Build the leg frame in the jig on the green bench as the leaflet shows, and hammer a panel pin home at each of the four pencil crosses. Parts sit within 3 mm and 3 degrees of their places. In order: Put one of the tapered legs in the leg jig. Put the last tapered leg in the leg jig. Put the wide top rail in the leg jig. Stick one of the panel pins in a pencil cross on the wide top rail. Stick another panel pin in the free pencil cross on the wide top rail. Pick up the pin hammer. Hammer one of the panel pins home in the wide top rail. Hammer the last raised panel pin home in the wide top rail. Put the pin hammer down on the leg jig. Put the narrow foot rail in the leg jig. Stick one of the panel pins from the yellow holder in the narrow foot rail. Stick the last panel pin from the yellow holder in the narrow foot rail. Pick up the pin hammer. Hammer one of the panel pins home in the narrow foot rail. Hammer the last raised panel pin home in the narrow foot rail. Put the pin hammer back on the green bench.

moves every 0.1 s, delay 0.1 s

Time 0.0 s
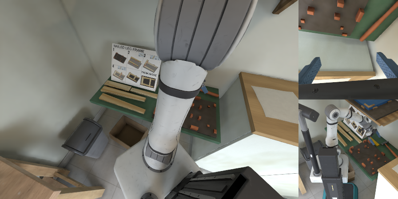C553 R582615362563578505496497600110e518514288 E465552

hold
E505500
E517501
E535502
E557503
E580504
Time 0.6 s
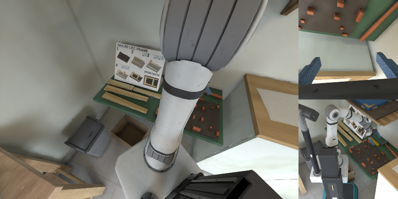C553 R589615358563578502501497600110e521514287 E468553

E602505
E623506
E641508
E657508
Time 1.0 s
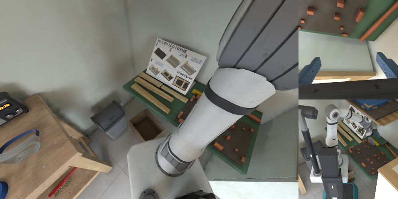C554 R630614317559578478538497593110e541513277 E490554

E670509
E681509
E689510
E694510
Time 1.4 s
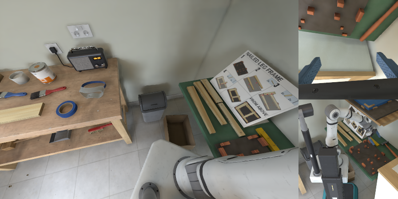C556 R655613202527578443592497539110e563513236 E535556

E695511
E693510
E688510
E680509
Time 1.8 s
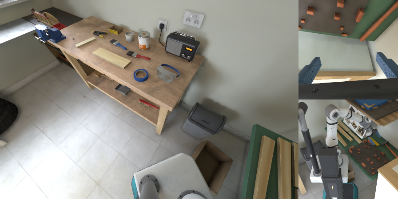C559 R588612100477578441592497461110e549512191 E581558

E669509
E656508
E640507
E621506
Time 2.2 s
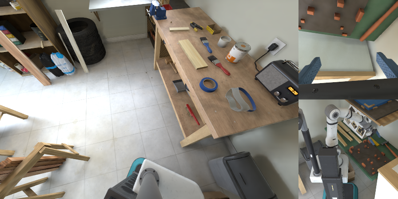C561 R495612075447578466551497414110e517511171 E617560

E600505
E578504
E554503
E531502
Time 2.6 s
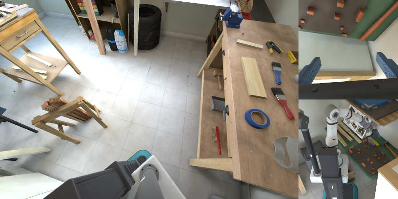C562 R422611098437578495504497400110e487511172 E646562

hold
hold
hold
hold
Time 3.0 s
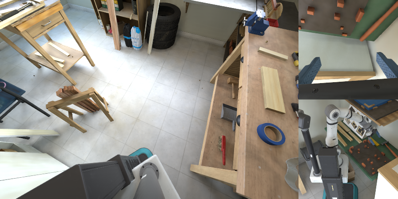C562 R412611104437578500497497400110e482511173 E650562

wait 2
E499500
E487498
E467496
E439493
E410489
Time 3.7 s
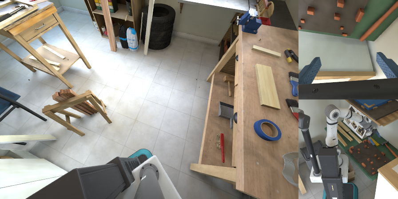C562 R426612096438578493507497400110e488511172 E644561

E384486
E360482
E342480
E328479
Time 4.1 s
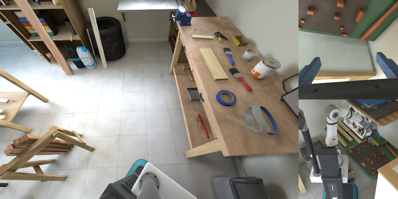C558 R491613075446578467549497413110e515512170 E619558

E321478
E320478
E324478
E334479
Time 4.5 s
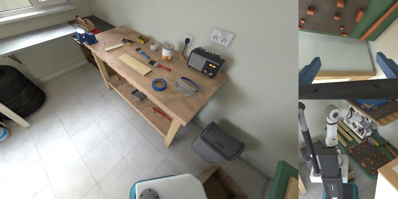C552 R609615116488578438597497477110e555514198 E571552

E350481
E372484
E397487
E426491
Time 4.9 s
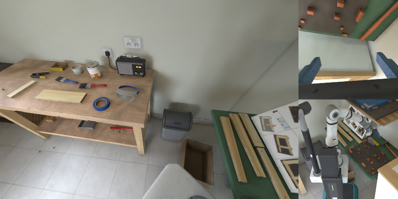C549 R652616185521578441596497529110e563515228 E541548

E456495
hold
hold
hold
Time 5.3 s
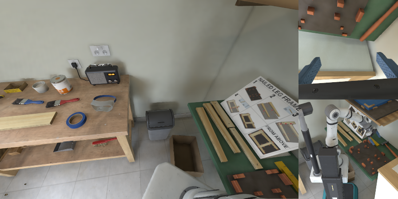C547 R657617215532578446588497548110e562516240 E529547

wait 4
R500500501
B500500499
R500500501 B499500498
R501500502 B499500496
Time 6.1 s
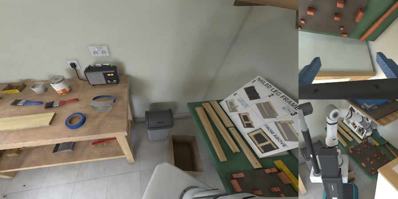C547 R657617216532578446588497548110e562516240 E529547

B499500495
R501500502 B499500493
R501500502 B498500490
R501500502500499500500 B498500489
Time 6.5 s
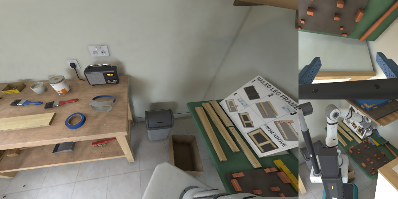C547 R658617217532578446588497548110e563516240 E529547

R501500504 B498500488
R501500506500499500500 B498500487
R502500508500499500500 B497500486
R501500507500499500500 B497500485
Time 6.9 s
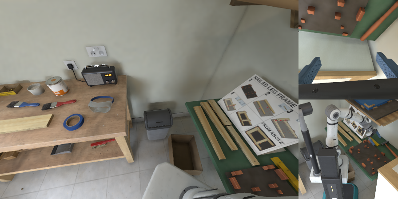C547 R658617218533578447587497549110e563516241 E529547

R502500508500498500500 B497500484
R502500509500498500500 B497500482
R502500510500498500500 B497500481
R502500510500498500500 B497500480
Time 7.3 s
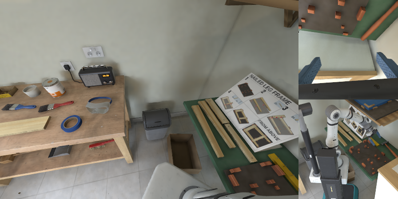C547 R659617222534578447586497552110e563516241 E529547

R502500512500498500500 B496500479
R502499513500498500500 B495500479
R502499513500498500500 B495500477
R503500514500497500500 B496500476
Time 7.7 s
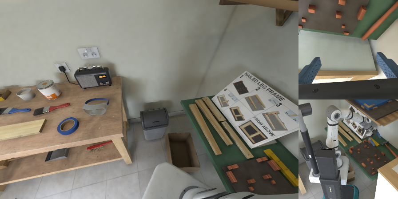C547 R660617228536578448584497554110e564516242 E529547

R502500515501497500500 B496500475
R502500516501497500500 B495500474
R502500516500497500500 B494500473
R502501516500497500500 B495500472
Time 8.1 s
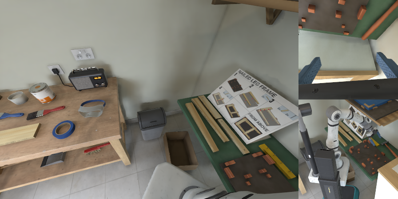C547 R661616234538578450582497558110e565516243 E529547

R502501518500497500500 B495500471
R501500518500497500500 B494500470
R501500519500496500500 B493500470
R501500519500496500500 B494500468
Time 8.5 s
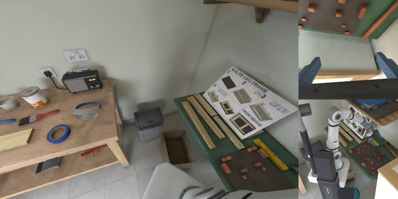C547 R662617240540578451579497561110e565516244 E529547

R501500521500496500500 B494500467
R501500521500496500500 B494500466
R500499520501496500500 B493500465
R500500521501496500500 B493500465
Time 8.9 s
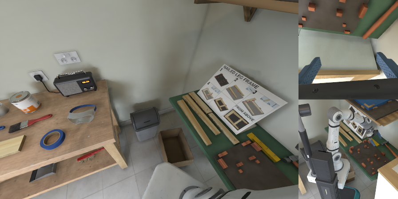C547 R662617250543578454575497566110e566517246 E529547

R500500523500496500500 B493500465
R499500524500496500500 B493500464
R499500524500496500500 B493500464
R499501524500495500500 B493500463
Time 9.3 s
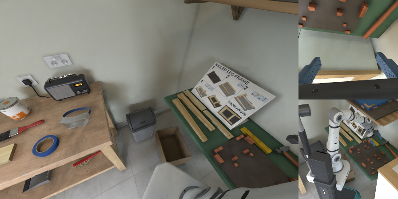C547 R662617259546578457572497570110e567517248 E529547

R498500524500495500500 B493500462
R498500524500495500500 B492500460
R497500524500496500500 B492500461
R497500525500495500500 B492499460
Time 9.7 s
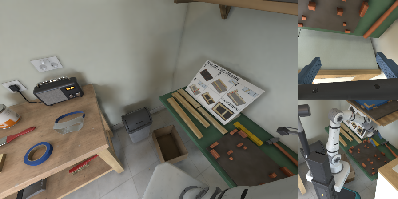C547 R661617268548578459567497574110e568517250 E529547

R497500526501495500500 B493499459
R496500526501495500500 B492499459
R495500526500495500500 B492499458
R495501526500495501500 B492499458
